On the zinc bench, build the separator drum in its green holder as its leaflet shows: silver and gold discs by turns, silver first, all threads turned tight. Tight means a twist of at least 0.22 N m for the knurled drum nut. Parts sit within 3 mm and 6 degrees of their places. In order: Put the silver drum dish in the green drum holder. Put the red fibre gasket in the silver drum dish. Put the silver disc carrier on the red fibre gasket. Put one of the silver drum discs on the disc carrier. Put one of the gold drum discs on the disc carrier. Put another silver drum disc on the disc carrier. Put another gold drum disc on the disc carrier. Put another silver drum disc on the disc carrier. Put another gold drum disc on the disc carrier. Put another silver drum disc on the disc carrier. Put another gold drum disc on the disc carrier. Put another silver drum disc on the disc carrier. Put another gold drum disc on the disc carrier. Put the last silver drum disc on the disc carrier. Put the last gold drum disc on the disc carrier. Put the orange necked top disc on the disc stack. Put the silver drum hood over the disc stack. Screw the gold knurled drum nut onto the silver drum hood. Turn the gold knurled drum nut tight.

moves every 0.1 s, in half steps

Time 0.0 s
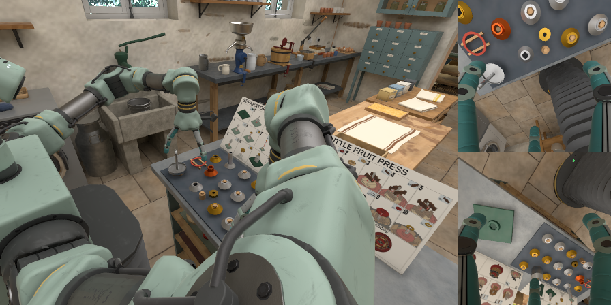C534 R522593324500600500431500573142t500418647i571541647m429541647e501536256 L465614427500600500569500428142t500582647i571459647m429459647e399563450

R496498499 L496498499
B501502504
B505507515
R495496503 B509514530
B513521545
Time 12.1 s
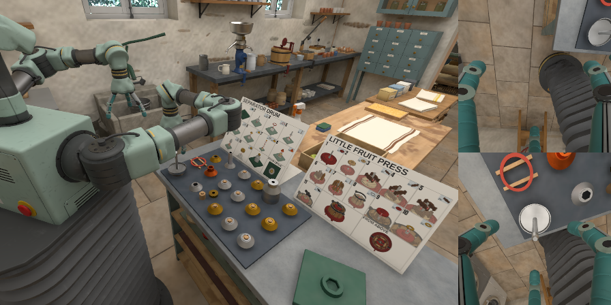C534 R443634461500600500477500403103t500437647i550529647m450529647e497576417 L390607487500600500596500471142t500582647i571459647m429459647e321556475

Rt500508500i490494500m510494500
Rt500508500i490494498m510494498
Rt500508500i490494494m510494494
R499498498t500508500i490494491m510494491
Rt500508500i489493488m511493488
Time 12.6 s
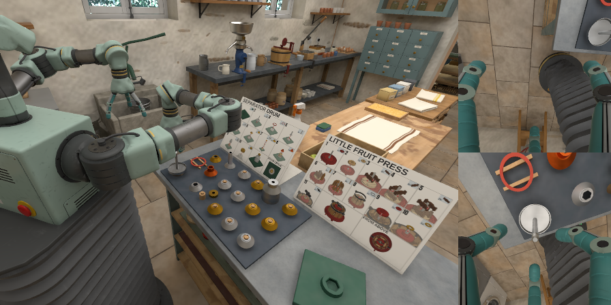C534 R443635461500600500477500403070t500449647i534520642m466520642e497576417 L390607487500600500596500471142t500582647i571459647m429459647e321556475

Rt500511495i490494491m510494491
Rt500512491i490495494m510495494
R500498498t500511489i491495498m509495498
Rt500512490i495497499m505497499
Rt500510494i496497500m504497500
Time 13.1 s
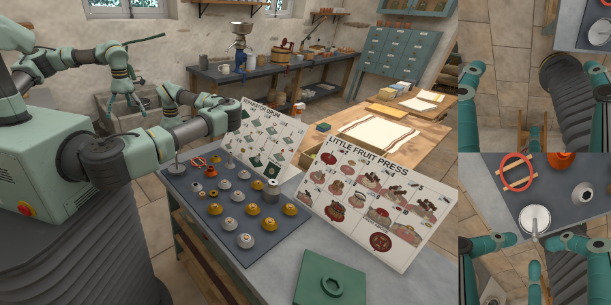C534 R443635461500600500477500403038t500466636i521512633m479512633e498576416 L390607487500600500596500471142t500582647i571459647m429459647e321556475

R499498498t500508497
Rt500506499i498499500m502499500
Rt500505500
Rt500504500
R499508496t500503499i498499499m502499499
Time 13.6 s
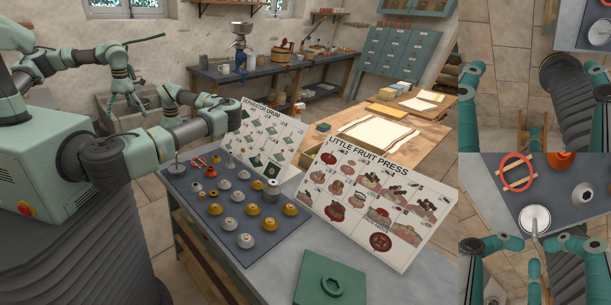C534 R443635461500600500477500403027t500477633i518510632m482510632e498576416 L390607487500600500596500471142t500582647i571459647m429459647e321556475

R501528496t500504498i495497497m505497497
R503554495502500500500t500501499i499499499m501499499
R501576496t500500501i501501501m499501501
R500588498
R499592498
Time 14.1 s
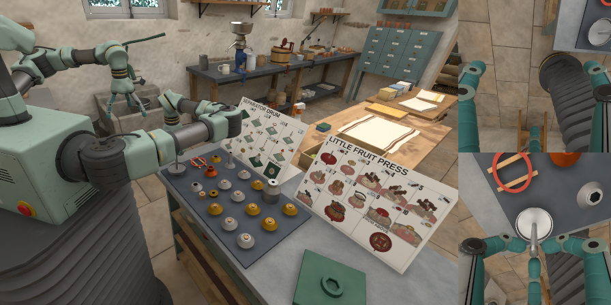C534 R444645461500600500477500403024t500479632i517510632m483510632e498583416 L390607487500600500596500471142t500582647i571459647m429459647e321556475

R499584498
R499568498
R499546498
R499524498
hold
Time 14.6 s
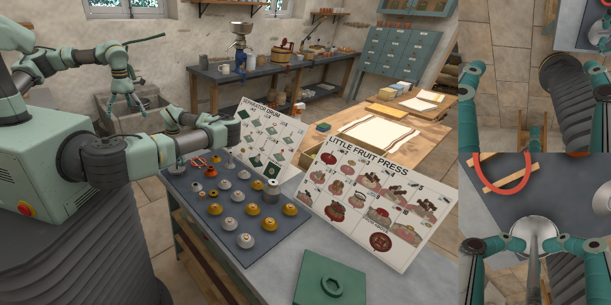C534 R444658461500600500477500403025t500479633i518510632m482510632e498591416 L390607487500600500596500471142t500582647i571459647m429459647e321556475

hold
hold
hold
Rt500506500i496498500m504498500
hold
Ri496497500m504497500
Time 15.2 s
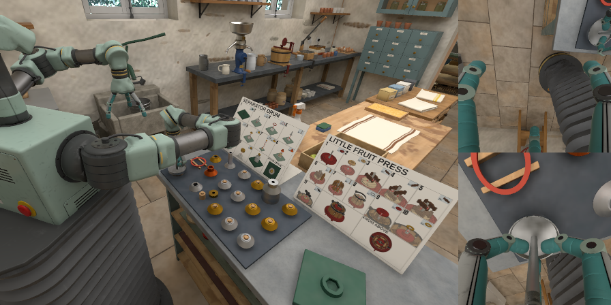C534 R444659461500600501477501403018t500484633i515509633m485509633e498591416 L390607487500600500596500471142t500582647i571459647m429459647e321556475

Rt500504500i496497500m504497500
Rt500504500i496497500m504497500
Rt500504500i496498500m504498500
Rt500499500i495498500m505498500
Ri498499500m505498500
Rt500507495i491495493m509495493
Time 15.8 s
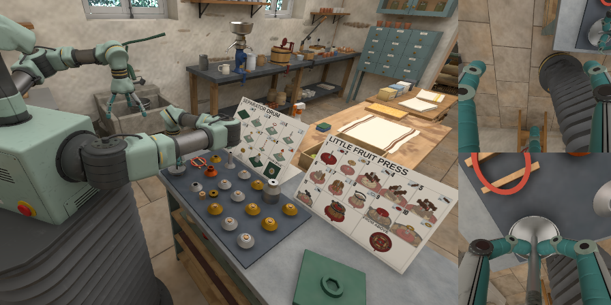C534 R444659461500600501477501403009t500485633i510506634m490506634e498591416 L390607487500600500596500471142t500582647i571459647m429459647e321556475

Rt500516489i483490484m517490484
Rt500521484i477487475m523487474
Rt500519486i477487477m522487477
Rt500518486
R499492498
R499480498
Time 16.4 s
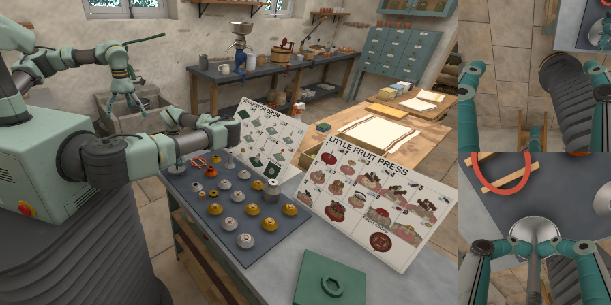C534 R444659461500600501477501403006t500488632i509506632m491506632e498591416 L390607487500600500596500471142t500582647i571459647m429459647e321556475

R499458498
R512434484500498500500
R536418461500496500500
R563418435500494500500
R587436412500492500500
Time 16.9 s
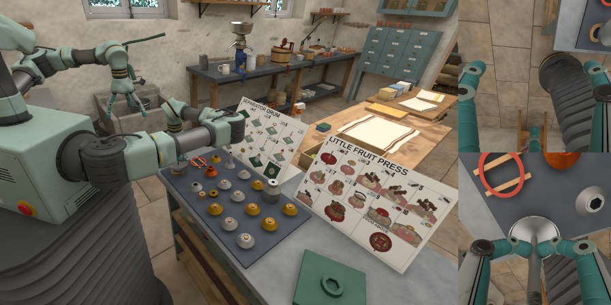C534 R448649457500600501479500402006t500488632i509506632m491506632e502585411 L390607487500600500596500471142t500582647i571459647m429459647e321556475

R600458399500492500500
R608478390500490500500
R611490389500490500500
R611496389499490498500
R609498388499490498500
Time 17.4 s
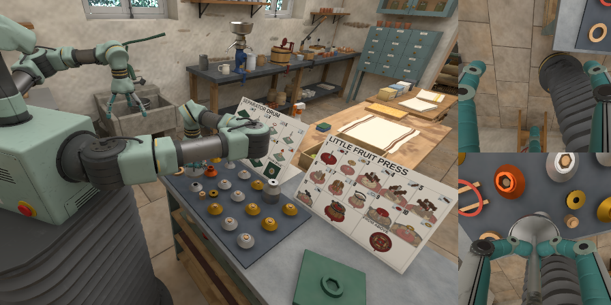C534 R469644436499600501485501401006t500488632i509506632m491506633e517581384 L390607487500600500596500471142t500582647i571459647m429459647e321556475

R609498388499488498500
R607498388500488500500
R609498388500488500500
R609498388500488500500
R609498388499488498500
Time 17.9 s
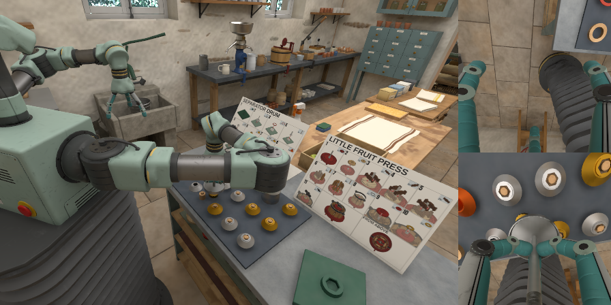C534 R491645415500600501493501400006t500488632i509506632m491506633e521581351 L390607487500600500596500471142t500582647i571459647m429459647e321556475

R608498390499488498500
R608498390499488498500
R608498390500486500500
R609496388500486500500i477487476m523488476e458508381
R609498386500486500500e457508397
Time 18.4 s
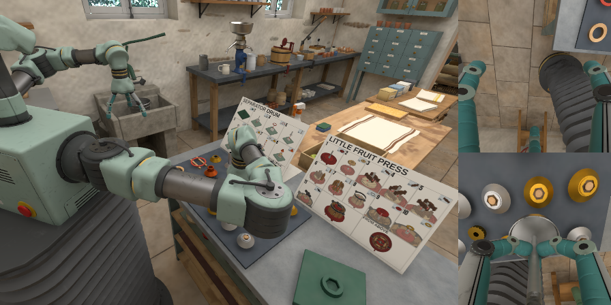C534 R512646393499600501501501400006t500488632i509506632m491506633e515582322 L390607487500600500596500471142t500582647i571459647m429459647e321556475

R609496386499488498500e458508408
R609498388499488498500e461502423
R609498388499488498500e464496434
R609498388500488498500e469492447
R609498388500488498500e475490459
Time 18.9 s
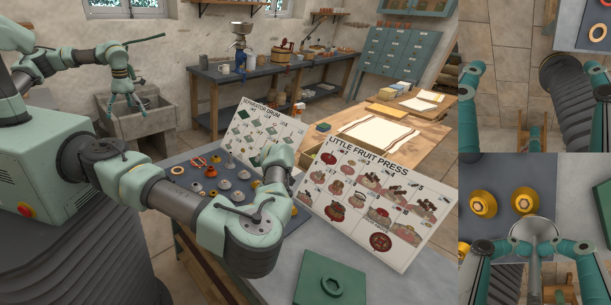C534 R534647372500600501509501400006t500489632i509506632m491506633e507583306 L390607487500600500596500471142t500582647i571459647m429459647e321556475

R609496388500488498500e480492471
R609496388498488500500e490492483
R609496388499488498500
R609498388499490498500
R608496390500490498500
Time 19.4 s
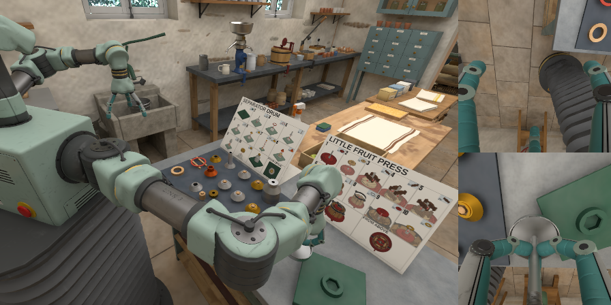C534 R554647352500600500516501401006t500489632i509506632m491506633e504581302 L390607487500600500596500471142t500582647i571459647m429459647e321556475

R606496392500492498500
R596496401500492498500e528502538
R579496418
R553494443
R528494468
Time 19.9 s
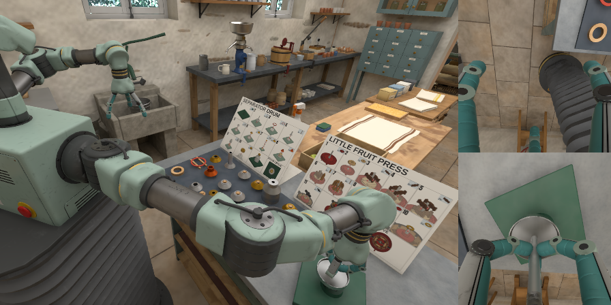C534 R574648332500600501521501402006t500489632i509506632m491506633e508581307 L390607487500600500596500471142t500582647i571459647m429459647e320556475

hold
hold
hold
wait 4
R496492501
hold
